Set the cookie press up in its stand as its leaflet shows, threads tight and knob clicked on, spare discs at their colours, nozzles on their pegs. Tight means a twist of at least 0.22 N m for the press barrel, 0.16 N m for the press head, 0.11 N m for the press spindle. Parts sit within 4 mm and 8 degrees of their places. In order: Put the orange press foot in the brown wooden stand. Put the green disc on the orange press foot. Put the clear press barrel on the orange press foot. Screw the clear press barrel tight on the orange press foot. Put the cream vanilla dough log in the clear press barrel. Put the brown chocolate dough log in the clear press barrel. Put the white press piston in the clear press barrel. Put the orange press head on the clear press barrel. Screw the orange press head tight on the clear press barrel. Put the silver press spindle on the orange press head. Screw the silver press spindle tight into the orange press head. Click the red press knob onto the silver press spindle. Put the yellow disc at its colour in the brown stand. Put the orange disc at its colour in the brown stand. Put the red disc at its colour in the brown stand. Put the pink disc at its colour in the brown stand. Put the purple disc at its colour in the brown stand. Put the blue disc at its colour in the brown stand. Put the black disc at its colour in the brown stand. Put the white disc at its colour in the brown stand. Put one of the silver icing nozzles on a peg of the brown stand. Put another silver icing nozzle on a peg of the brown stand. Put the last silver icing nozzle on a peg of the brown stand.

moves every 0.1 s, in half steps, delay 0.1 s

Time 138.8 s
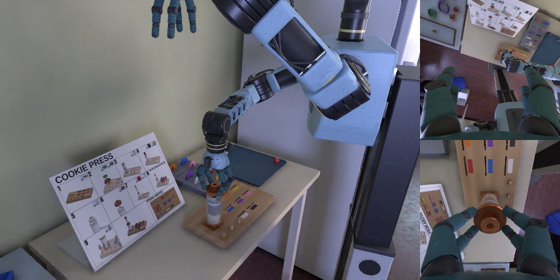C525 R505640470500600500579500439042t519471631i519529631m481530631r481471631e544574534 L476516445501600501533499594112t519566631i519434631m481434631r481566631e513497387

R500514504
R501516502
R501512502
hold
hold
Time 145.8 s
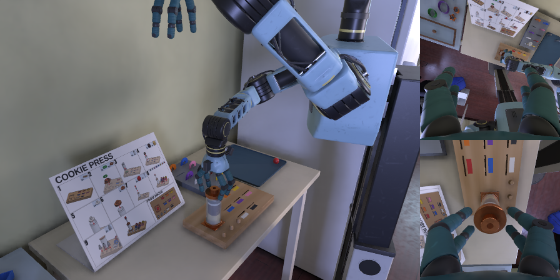C525 R504643470500600500578500438058t519463631i519537631m481537631r481463631e545575533 L476516445501600501533499594112t519566631i519434631m481434631r481566631e513497387

hold
Rt500505500i500495500r500505500
Rt500505500i500495500m500495500r500505500
Rt500505500i500495500m500495500r500505500
Rt500505500i500495500m500494500r500505500
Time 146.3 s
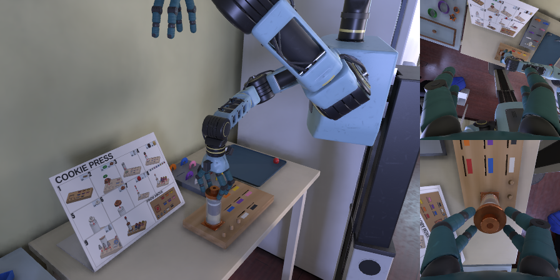C525 R504643470500600500578500438046t519469631i519532631m481532631r481469631e545575533 L476516445501600501533499594112t519566631i519434631m481434631r481566631e513497387

Rt499500500i500495500m500499500r500499500
Rt500502499i500496499m500495499r500504499
Rt500506499i500491498m500490498r500510498
Rt500510498i500487497m500485497r500516497
R503500501500504500500m500486497r500515497
R503500501500526500500e499498498
R503500501500554500500i500487497r500513497
R503500501500588500500
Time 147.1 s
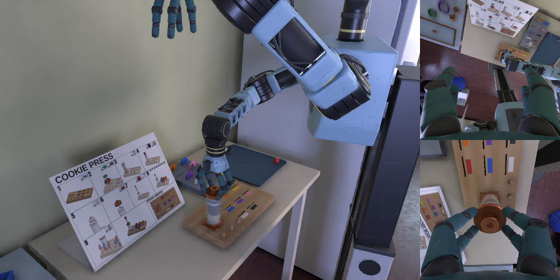C525 R504643470500600501576500434040t519472631i519529631m481529631r481471631e545575533 L476516445501600501533499594112t519566631i519434631m481434631r481566631e513497387

R503500501500614500500
R503500501500630500500
R503502501500634500500
R503502501500636500500
R501502502501636502500
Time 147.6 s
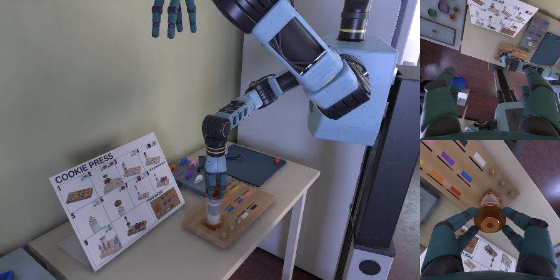C525 R505643470501600500503500400040t519472631i519528631m481529631r481471631e547579532 L476516445501600501533499594112t519566631i519434631m481434631r481566631e513497387

R501500502501636502500
R502500503501636502500e519526488
R502500503500636500500
R502502503500638500500t500504499i500493499m500491498r500507499
R504502502500638500500
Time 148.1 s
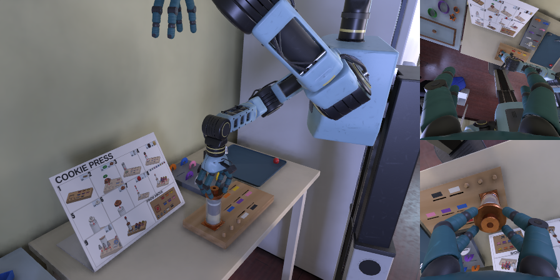C525 R504643469501600500415501447040t519473631i519528631m481529631r481472631e552586529 L476516445501600501533499594112t519566631i519434631m481434631r481566631e513497387

R504502502501636502500
R504502502501636502500
R504504502501636502500e526526474
R504502502501636502500
R504502502501636502500
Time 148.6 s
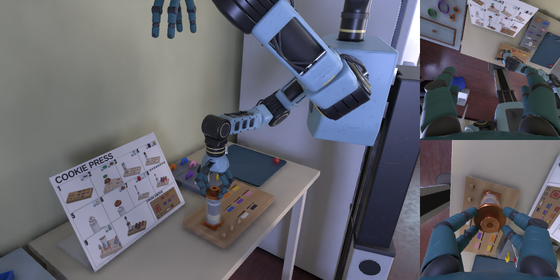C525 R503643469501600499412501547041t519472631i519529631m481529631r481471631e558592524 L476516445501600501533499594112t519566631i519434631m481434631r481566631e513497387

R504502502500636500500
R504504502500638500500
R504504502500638500500e527520460
R506504501503634501500
R506502501503616501500e513508475
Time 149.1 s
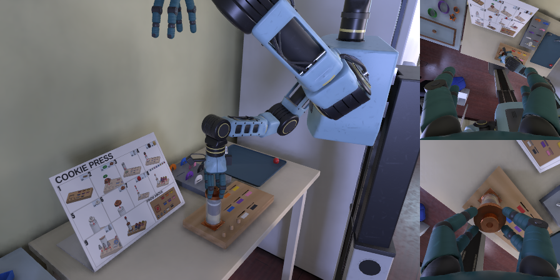C525 R503643470500600499497501600041t519472631i519528631m481529631r481471631e564598516 L476516445501600501533499594112t519566631i519434631m481434631r481566631e513497387

R504502500502590499500m500493499e506502487
R504502500500554500500
R504502502500526500500
hold
hold
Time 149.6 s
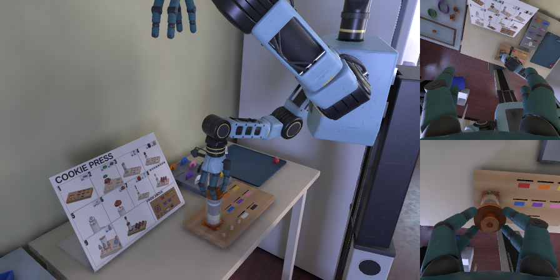C525 R503643470500600499556501583041t519472630i519528631m481529631r481471631e567599513 L476516445501600501533499594112t519566631i519434631m481434631r481566631e513497387

hold
Rt500503500i500495499m500495499r500506499
R503500501500494500500t500501500i500498500m500498500r500502500
R503500501500474500500t500499500i500501500m500501500r500499500
R503502501500448500500t500497500i500503500m500503500r500497500
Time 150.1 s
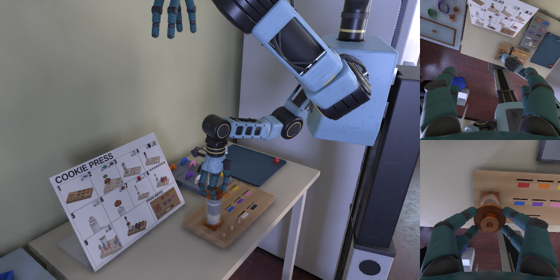C525 R503643470500600499555501583041t519471631i519529631m481529631r481470631e567599513 L476516445501600501533499594112t519566631i519434631m481434631r481566631e513497387

R503502501500414500500t500495500i500505500m500505500r500495500
R503502501500390500500t500492500i500509500m500508500r500493500e471482537
R504500502500374500500t499492500i500508500
R504498502500370500500t499495500i500505500m500504500r500497500
R501496502500370500500t499499500i500501500
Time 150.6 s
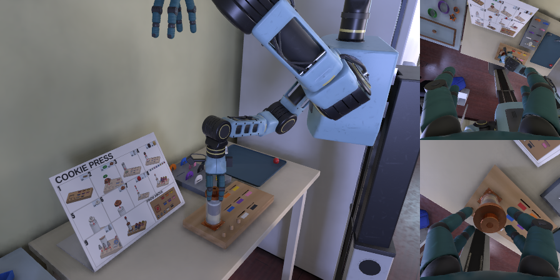C525 R503644470500600500486500599059t519462631i519537631m481536631r481463631e563596518 L476516445501600501533499594112t519566631i519434631m481434631r481566631e513497387

R501496502500370500500t500501500
R501498502499370498500
R503500501499370498500e470470531
R503500501499370498500
R504500502499370498500
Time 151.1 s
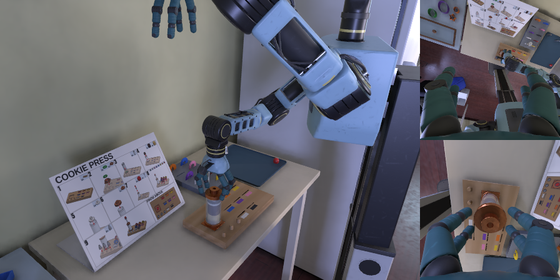C525 R503643469500600500409500541059t519463631i519538631m481537631r481463631e557591525 L476516445501600501533499594112t519566631i519434631m481434631r481566631e513497387

R502498503499370498500
R501498502499370498500
R501498502497370499500
R501500502499370498500
R503500501500370500500e478468514
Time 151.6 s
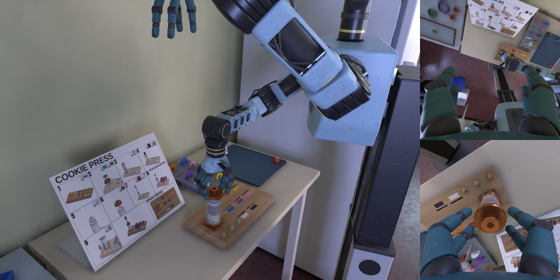C525 R504644469500600500416500446059t519463631i519538631m481537631r481463631e551585530 L476516445501600501533499594112t519566631i519434631m481434631r481566631e513497387

R503500501500370500500
R503498501500370500500
R503498501499370498500
R501498502499370498500
R501500502500370500500
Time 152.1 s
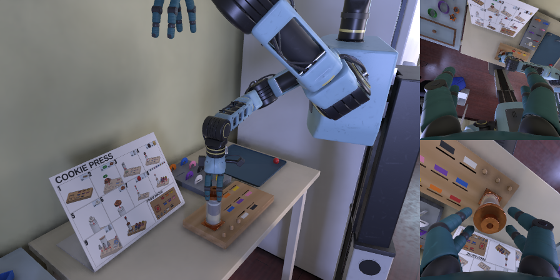C525 R504644470500600500500500400059t519463631i519538631m481537631r481463631e547579532 L476516445501600501533499594112t519566631i519434631m481434631r481566631e513497387

R503500501500370500500
R503498501500370500500
R503498501500370500500e483470503
R504498502500372500500
R501498502500388500500
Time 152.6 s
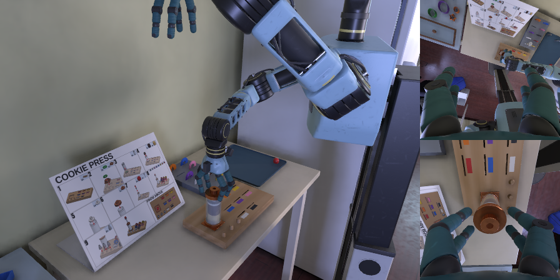C525 R504644470500600500584500446059t519463631i519538631m481537631r481463631e544573533 L476516445501600501533499594112t519566631i519434631m481434631r481566631e513497387

R502498503500412500500
R503498501500446500500
hold
hold
hold
